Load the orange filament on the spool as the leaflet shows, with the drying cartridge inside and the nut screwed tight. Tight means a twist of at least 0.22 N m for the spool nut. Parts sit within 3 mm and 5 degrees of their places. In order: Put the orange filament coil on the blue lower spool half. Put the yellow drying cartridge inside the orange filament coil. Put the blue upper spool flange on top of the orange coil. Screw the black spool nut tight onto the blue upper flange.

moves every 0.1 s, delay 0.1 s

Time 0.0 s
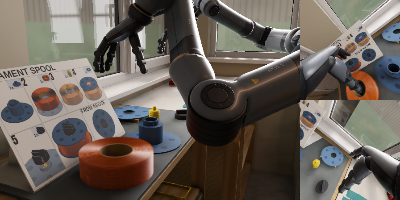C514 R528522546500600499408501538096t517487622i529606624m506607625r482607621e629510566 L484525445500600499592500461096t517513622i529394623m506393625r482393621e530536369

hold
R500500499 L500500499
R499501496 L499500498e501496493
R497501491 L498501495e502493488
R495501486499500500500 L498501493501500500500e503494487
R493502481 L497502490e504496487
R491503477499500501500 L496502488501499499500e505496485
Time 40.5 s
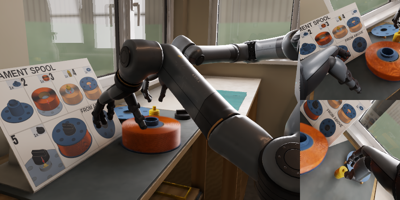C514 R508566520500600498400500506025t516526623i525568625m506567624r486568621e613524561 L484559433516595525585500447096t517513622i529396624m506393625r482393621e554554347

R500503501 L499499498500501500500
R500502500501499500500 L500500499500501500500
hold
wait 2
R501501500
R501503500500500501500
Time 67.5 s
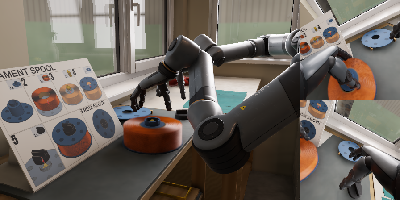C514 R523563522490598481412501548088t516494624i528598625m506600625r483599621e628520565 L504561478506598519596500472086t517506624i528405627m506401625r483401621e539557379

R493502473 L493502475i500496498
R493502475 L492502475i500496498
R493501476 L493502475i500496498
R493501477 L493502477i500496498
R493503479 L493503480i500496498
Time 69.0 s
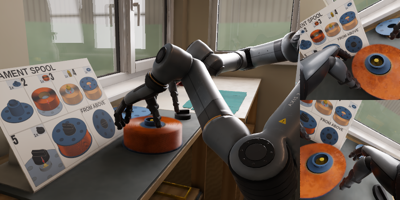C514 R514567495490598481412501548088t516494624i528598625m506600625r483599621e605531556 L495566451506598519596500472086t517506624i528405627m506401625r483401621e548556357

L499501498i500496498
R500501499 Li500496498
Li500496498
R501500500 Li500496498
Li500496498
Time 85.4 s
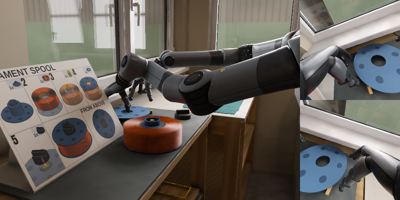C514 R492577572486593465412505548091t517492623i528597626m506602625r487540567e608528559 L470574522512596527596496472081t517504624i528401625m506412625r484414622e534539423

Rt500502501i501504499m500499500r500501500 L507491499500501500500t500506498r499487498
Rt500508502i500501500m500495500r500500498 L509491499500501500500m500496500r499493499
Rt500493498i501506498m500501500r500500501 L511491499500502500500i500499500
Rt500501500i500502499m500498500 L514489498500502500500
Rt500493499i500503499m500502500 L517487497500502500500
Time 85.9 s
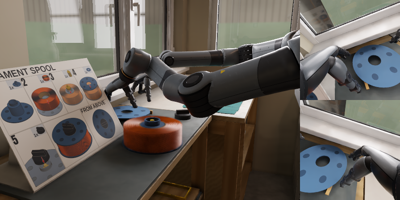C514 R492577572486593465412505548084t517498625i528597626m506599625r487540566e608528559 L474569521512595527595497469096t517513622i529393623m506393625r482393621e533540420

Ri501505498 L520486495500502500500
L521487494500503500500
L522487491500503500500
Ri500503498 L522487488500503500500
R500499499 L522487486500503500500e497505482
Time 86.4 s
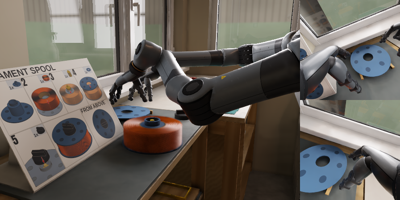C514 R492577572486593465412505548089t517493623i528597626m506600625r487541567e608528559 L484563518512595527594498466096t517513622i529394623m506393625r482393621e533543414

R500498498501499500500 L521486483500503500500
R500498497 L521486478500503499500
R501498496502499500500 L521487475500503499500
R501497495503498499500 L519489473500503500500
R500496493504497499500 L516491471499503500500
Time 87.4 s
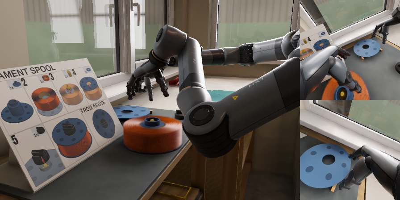C514 R492575565490596474409502541089t517493623i528596626m506600625r487541567e610525560 L502552489514595527590499456096t517513622i529394623m506393625r482393621e534552384

R501499479505496499500 L496501457499503500500
R501500480506496499500 L492504456499503500500
R501501481506496499500 L489505457500503500500
R500502481506495499500 L487505457500503500500
R501503481506495499500 L485504457
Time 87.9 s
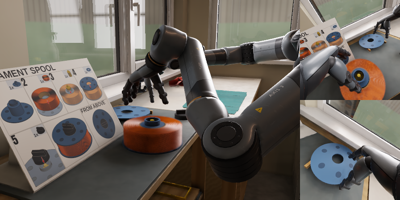C514 R493575555493599484406499534089t517493623i528596626m506600625r487541567e610526560 L499553466515595526587500451096t517513622i529394623m506393625r482393621e541553364

R501504482505496499500 L484504458500502500500
R501505484505496499500 L484505461500502500500
R500506486505496499500 L484506465499502500500
R500507489504497499500 L485506469499502500500
R500507492504497499500 L486506472
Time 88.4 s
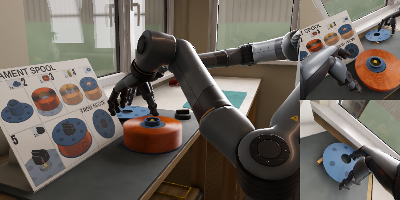C514 R493577547496600494404498526089t517493623i528596626m506600625r487541567e608527559 L491556445516595525585500448096t517513622i529394623m506393625r482393621e550552351

R501506494504497499500 L487506475500501500500
R501505496503498499500 L489506479
R500505498502498500500 L492505484500501500500
R500503499502498500500 L494504489
R500502500 L495503493
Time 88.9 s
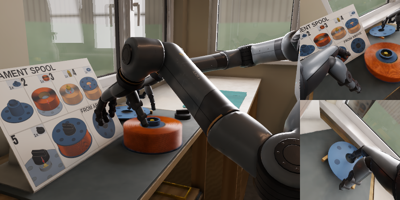C514 R493580545497600499402497522089t517493623i528596626m506600625r487541567e608528558 L485559433517595525584500446096t517513622i529394623m506393625r482393621e553552346

hold
hold
hold
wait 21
R500501500
R500502500
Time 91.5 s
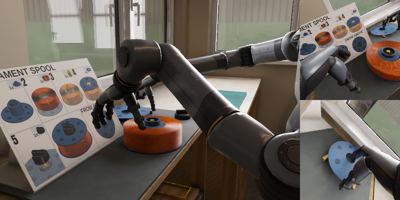C514 R493581545497600500402497521089t517493623i528596626m506600625r487541567e607528558 L484559432516595525584500446096t517513622i529394623m506393625r482393621e554552346

R500504500
R500505500
R500507500
R500507501
R500506501
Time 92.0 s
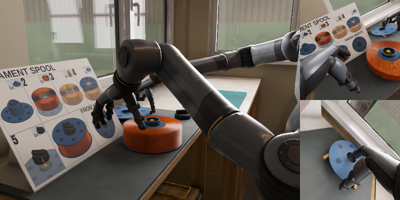C514 R493583545498600500402498521089t517493623i528596626m506600625r487541567e607530558 L484559432516595525584500446096t517513622i529394623m506393625r482393621e554552346

R500505500
R500505500
hold
R500501500
hold
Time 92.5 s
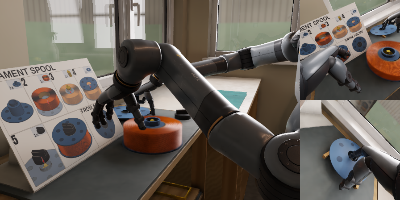C514 R493586545497600500402497521089t517493623i528596626m506600625r487541567e607530557 L484559432516595525584500446096t517513622i529394623m506393625r482393621e554552346

hold
Rt500507500i500502498m500496499
Ri500502498
Ri500502498m500495500
Rt500506500m500494500
Rt500506500m500494500
Rt500506500i500499499m500495500
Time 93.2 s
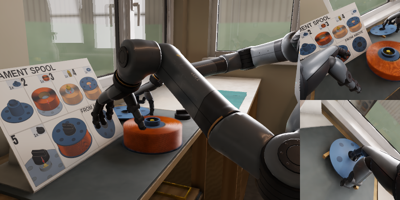C514 R493586545497600500402497521076t517502623i528596625m506593624r487541567e607530557 L484559432516595525584500446096t517513622i529394623m506393625r482393621e554552346

Rt500501500i500496500m500500501
Ri500495500
Ri500495500
Ri500495500
Rt500505500i500499500
Rt500512500i500497500m500496499r500500498
Rt500518500i500494501m500493499r500500497
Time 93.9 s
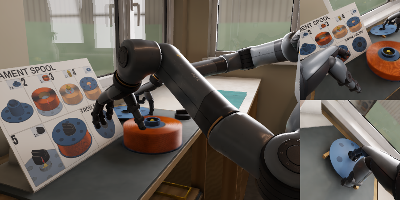C514 R493586545497600500402498521072t517504623i528592625m506593625r487541566e607530557 L484559432516595525584500446096t517513622i529394623m506393625r482393621e554552346

Rt501517500i499492501m500492499
R500500500t501518499i499490500m500490499r500500497
Ri499490500r500500497
hold
Ri499491501m500491500r500500497
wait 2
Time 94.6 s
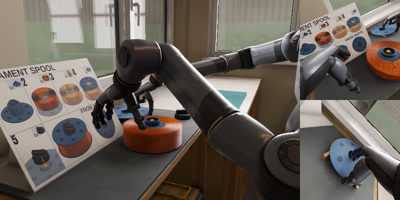C514 R493586545498600500402498521069t517506623i528591625m506592624r487541561e607531557 L484559432516595525584500446096t517513622i529394623m506393625r482393621e554552346

Rr500501498
hold
hold
Rt502517499r500501498
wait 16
Rt502516500i499492500m500492500
R500501500500500499500t502513500i499494500m500494500
R500502500500500498500t502510500i500495500m500495500
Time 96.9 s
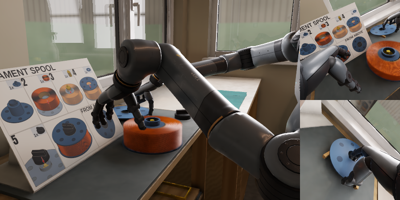C514 R493586545497600500402498521069t517506623i528591625m506592625r486543556e607531557 L484559432516595525584500446096t517513622i529394623m506393625r482393621e554552346

Rt501509500i500496500m500496500
R500503499t501508500r500500501
R501503499499500498500t501507500i500496500
Ri500497501m500497500r500500502
Rt501506501
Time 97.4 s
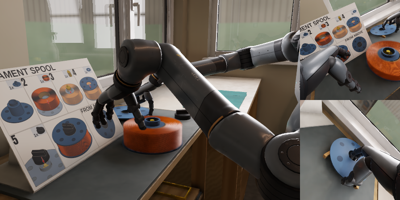C514 R493586545500600499402500521070t518505623i528592624m506593625r486543557e606530557 L484559432516595525584500446096t517513622i529394623m506393625r482393621e554552346

Rr500499502
hold
Rt500506500i500496500r500499502
Rt501511500i500494500m500494500
Rt501517499i499491500m500491499r500500499
Rt501518499r500501498
Ri499491501
Rr500501498
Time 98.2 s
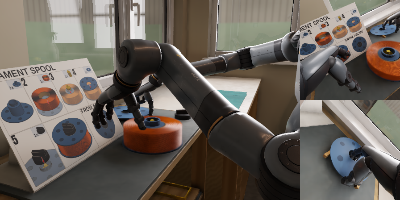C514 R493586545501600499402501521068t518507624i528591625m506592624r487542558e606530557 L484559432516595525584500446096t517513622i529394623m506393625r482393621e554552346

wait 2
R500499500
R500497501
R501495501
R502493500e501495502
R503493498e503493503
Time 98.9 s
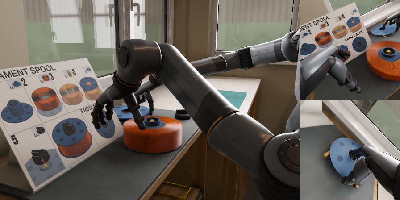C514 R494585545501600499402501521068t518507624i528591625m506592624r486543557e607529557 L484559432516595525584500446096t517513622i529394623m506393625r482393621e554552346

R505494497
R506496497
R506496498
R505497498
R503499498t500512499i499490500m500492500
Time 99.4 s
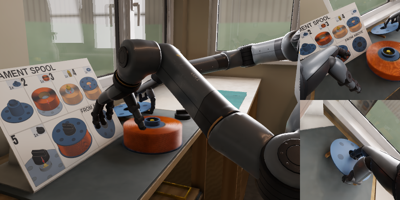C514 R497583544501600499402501521059t518513623i527589625m506588624r486543557e609528559 L484559432516595525584500446096t517513622i529394623m506393625r482393621e554552346

hold
Rm500493500
hold
hold
hold
hold
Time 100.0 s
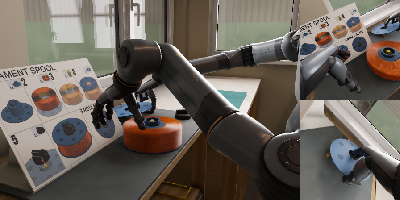C514 R497583543501600499402501521058t517513623i527588625m506587625r486543557e609528559 L484559432516595525584500446096t517513622i529394623m506393625r482393621e554552346

hold
hold
R501499500
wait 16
R501499500
R502498499
R503495499
R504493499
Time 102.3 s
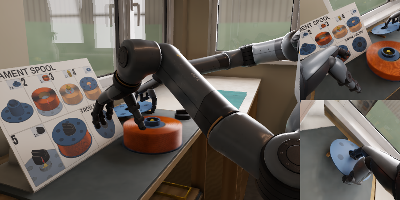C514 R498582543501600499402501521058t517513623i527588625m506587625r486543557e610527559 L484559432516595525584500446096t517513622i529394623m506393625r482393621e554552346

R505492498
R505493497
R504495498
R502497499
hold
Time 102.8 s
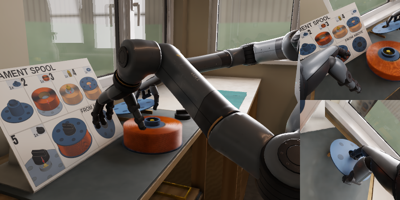C514 R500579542501600499402501521058t517513623i527588625m506587625r486543557e611526560 L484559432516595525584500446096t517513622i529394623m506393625r482393621e554552346

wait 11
R501499500t500512499i500491500m499494500
hold
hold
hold
Ri500492499m499494499
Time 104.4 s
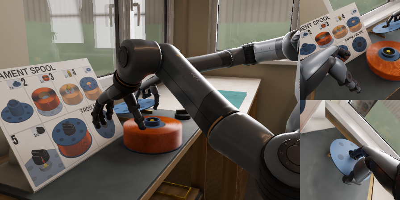C514 R500579542501600499402501521058t516513623i527588625m506587625r486543557e612526560 L484559432516595525584500446096t517513622i529394623m506393625r482393621e554552346

Ri500492499m499494499
Ri500492500m499494499
hold
hold
hold
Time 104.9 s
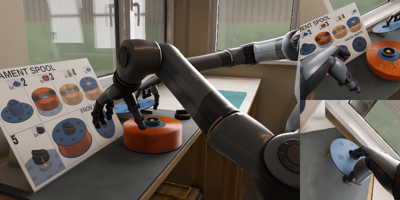C514 R500579542501600499402501521058t516513623i527588625m506587625r486543557e612526560 L484559432516595525584500446096t517513622i529394623m506393625r482393621e554552346

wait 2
R500498500
R501497499
R502495499
R504494499
R505492498
R506491497
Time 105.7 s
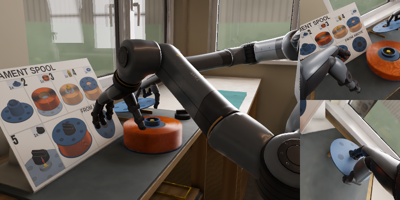C514 R501577542501600499402501521058t516513623i527588625m506587625r486543557e612525561 L484559432516595525584500446096t517513622i529394623m506393625r482393621e554552346

R506490497
R508489496
R511489496
R514488496
R515488494499500499500
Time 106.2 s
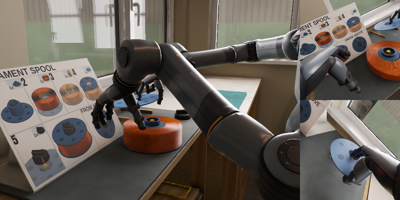C514 R505572540501600499402501521058t516513623i527588625m506587625r486543557e617522563 L484559432517595525584500446096t517513622i529394623m506393625r482393621e554552346

R517489492t502512499i500491500m499494500
R519491490
R520490489
R520490488499500499500
R520491486i500491500m499494499
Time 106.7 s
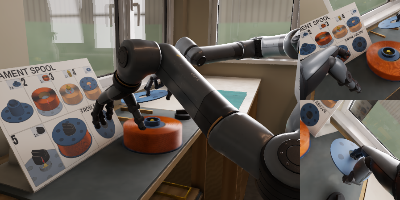C514 R515566535501600498402502521058t517513623i527588624m506587625r486543557e624518565 L484559432517595525584500446096t517513622i529394623m506393625r482393621e554552346

R519491483i500492500m499494499e510491502
R517491481i500492500m499494499e506491501
R515492479499500499500i500492500m499494499e504494501
R515494477i500492500m499494500e501497500
R514495476i500492500m499495500e500500500
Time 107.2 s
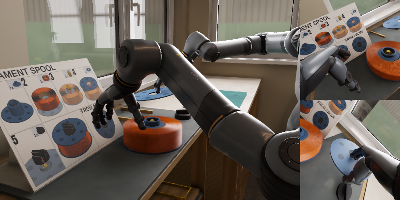C514 R525562525503600497402503521058t517513623i527588624m506587625r486543557e628515566 L484560432517595525584500446096t517513622i529394623m506393625r482393621e554552346

R512495475499500500500i501492500m499495500e498498500
R510496474499500499500i501491500m499494499e493502499
R506495473i501491500m499494499e488505498
R503497472499500499500i501491500m499494499e484507497
R501499471i501492500m499494500e481506496
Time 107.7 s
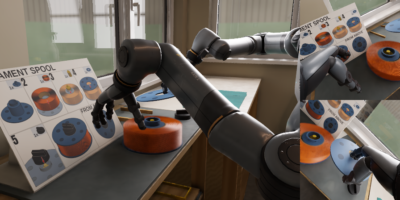C514 R530560511504600496402505522057t517513623i527588624m506587625r486543557e623517565 L484559432516595525584500446096t517513622i529394623m506393625r482393621e554552346

R500500471i501492500m499494500
R498500470i501492500m499494500
R496501469499500499500i501492500m499494499
R494500470t500511499i501492500m499494499
R493501471i501492500m499494499
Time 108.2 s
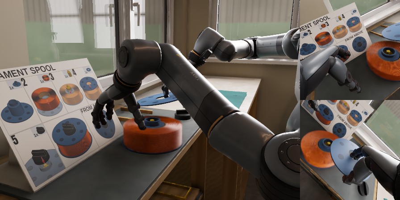C514 R529560497505600495403506522058t517513623i527588624m506587625r486543557e613520562 L484559432516595525584500446096t517513622i529394623m506393625r482393621e554552346

R491500472i501492501m499495500
R491501473499500500500i501492501m499495500
R491501476i501492501m499495500
R492503479i501491500m499494500e480502487
R492503481499500500500i501491500m499494500e482499488
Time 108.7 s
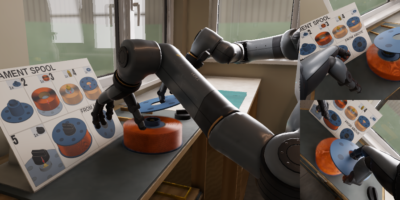C514 R524561481506600494403507522058t517513623i527588625m506587625r486543557e597524553 L484559432516595525584500446096t517513622i529394623m506393625r482393621e554552346

R493503482t501511500i501491500m499494500
R494503484i501492500m499494499
R495503487i501492500m499494499
R496502490i501492500m499494499 L500500500
R497502492i501492500m499495499
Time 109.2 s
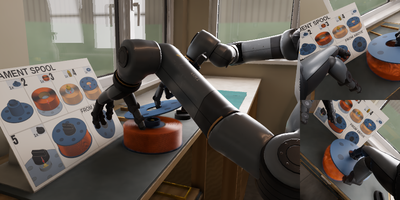C514 R521563473507600493403508522058t517512623i527588625m506587625r486543557e590525548 L484559432516595525584500446096t517513622i529394623m506393625r482393621e553552346

R498502494499500500500t502513499i501492500m499495499
R499502496i501492500m499495500
R499502497i501492500m499495500
R499502498t501512499i501492500m499494500
R499501499i501492500m499494499
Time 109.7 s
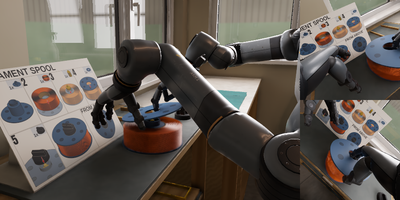C514 R520564470507599492403508522058t517513623i527588625m506587625r486543557e589526546 L484559432516595525584500446096t517513622i529394623m506393625r482393621e553552346

Ri501491500m499494499
Ri501491500m499494499
R500499499i501491500m499494500
Ri501492500m499494500
Ri501492500m499494500
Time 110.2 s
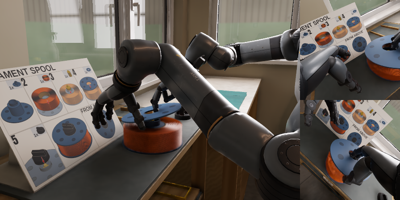C514 R520564470507599492403508522057t517513623i527588625m506587625r486543557e588526546 L484559432516595525584500446096t517513622i529394623m506393625r482393621e553552346

Ri501492500m499494499
Ri501492500m499494499
Ri501492500m499494499
Ri501492500m499494499
Ri501492500m499494499
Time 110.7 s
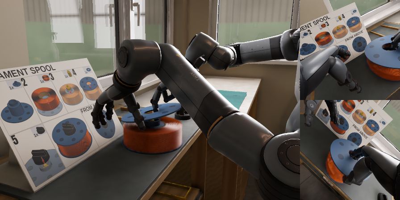C514 R520564470507599492403508522057t517513623i527588625m506587625r486543557e588526546 L484559432516595525584500446096t517513622i529394623m506393625r482393621e553552346

Ri501492500m499495499
Ri501492500m499495500
Ri501492500m499495500
Ri501492500m499494500
Ri501492500m499494499
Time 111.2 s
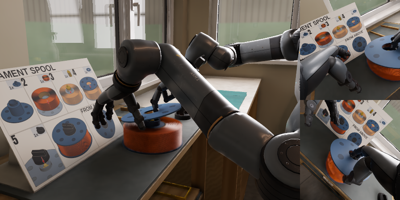C514 R520564470507599492403508522057t517513623i527588624m506587625r486543557e588526546 L484559432516595525584500446096t517513622i529394623m506393625r482393621e553552346

Ri501492500m499494499
Rt500511500i501492501m499494500
Ri501492501m499494500
Ri501491501m499494500
Ri501491500m499494499
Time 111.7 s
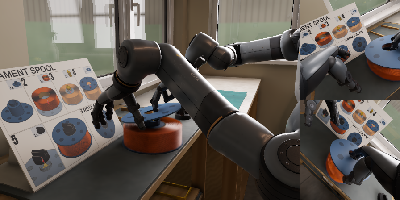C514 R520564470507599492403508522058t517513623i527588625m506587625r486543557e588526546 L484559432516595525584500446096t517513622i529394623m506393625r482393621e553552346

Rt501512499i501492499m498494499
Ri501492500m498494500
Ri501492500m499495500
Ri501492500m498494499
Ri501491500m498494499
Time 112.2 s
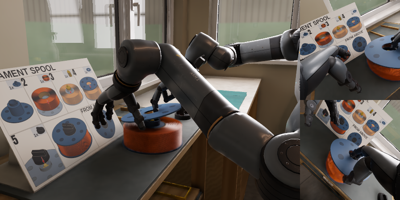C514 R520564470507599492403508522058t517513623i527588624m506587625r486543557e588526546 L484559432516595525584500446096t517513622i529394623m506393625r482393621e553552346

Ri501491500m498494499
Ri501492500m498494499
Ri501492500m498494499
R500500501500500499500i501492500m498494500
R500501501i501492500m498494500
